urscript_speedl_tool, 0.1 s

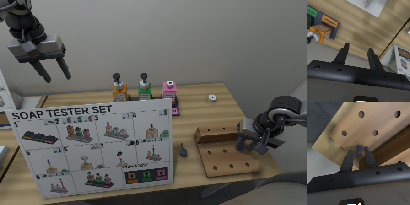R 331 488 219, 0 100 0, -91 0 41, 30. L -313 286 365, 0 100 0, -96 0 -28, 50. Base. Head -17 49. Camera 539, 0 75 66, 100 0 0

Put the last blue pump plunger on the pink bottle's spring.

speedl(in_tool([-0.003, 0.000, 0.005, 0.00, 0.00, 0.00]), a=5) # right
rq_move(186) # right
speedl(in_tool([0.000, 0.000, 0.000, 0.00, 0.00, 0.00]), a=5) # left
rq_move(139) # left
set_base([0.000, 0.000, 0.00])
set_head([0.00, 0.00])
